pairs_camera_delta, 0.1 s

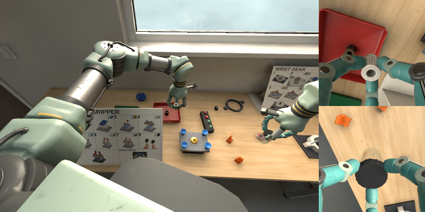R 473 118 536, 0 65 76, 74 -50 44, 37, tips 0 -27 146, 23 12 146, -24 14 146. L 94 -4 704, 0 66 75, 75 50 -44, 19, tips 0 16 147, 15 -9 146, -16 -9 146. Base. Head 21 49. Camera 1522, 0 -66 -75

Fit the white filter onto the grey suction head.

R: position x=+0 y=+0 z=+0 grip=-15 thumb thumb_x=-1 thumb_y=+24 thumb_z=-12 index index_x=-23 index_y=-15 index_z=-13 middle middle_x=+27 middle_y=-18 middle_z=-15 | L: position x=+46 y=+31 z=-35 rotation rx=+0.1 ry=+0.2 rz=-0.1 grip=-15 thumb thumb_x=+0 thumb_y=-16 thumb_z=-8 index index_x=-19 index_y=+11 index_z=-12 middle middle_x=+20 middle_y=+11 middle_z=-12 | base forward=+0 left=+0 turn_left=+0.0
